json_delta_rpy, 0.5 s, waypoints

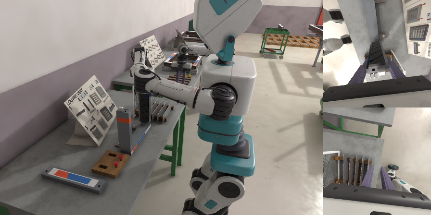R 341 -433 185, 0 0 -100, -100 -1 0, 26. L 487 -137 235, 0 -25 -97, 100 0 0, 66. Base. Camera 47 966 772, 26 -84 -47, -95 -30 2

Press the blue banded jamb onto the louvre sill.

{"right": {"position": {"x": -0.2, "y": -0.1, "z": 0.5}, "rotation": {"roll": 0.0, "pitch": -0.1, "yaw": 0.7}}, "left": {"position": {"x": -0.5, "y": 0.2, "z": -11.4}, "rotation": {"roll": 0.4, "pitch": 0.3, "yaw": 0.3}, "grip": 0.44}, "base": {"forward": 0.1, "left": 0.0, "turn_left": 0.0}}
